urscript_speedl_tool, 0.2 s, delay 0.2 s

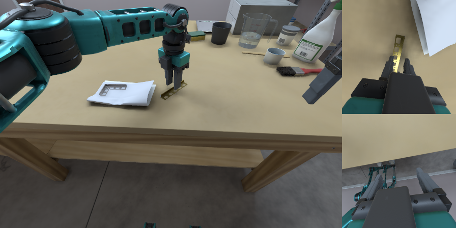R 355 208 234, 0 100 0, 100 0 -5, 94. L 8 328 448, 0 100 0, -73 0 68, 30. Camera 358, 0 75 67, 100 0 0

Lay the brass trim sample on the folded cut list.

speedl(in_tool([0.000, 0.000, 0.000, 0.00, 0.00, 0.00]), a=5) # right
rq_move(0) # right
speedl(in_tool([-0.001, 0.000, 0.021, 0.00, 0.00, 0.00]), a=5) # left
rq_move(174) # left
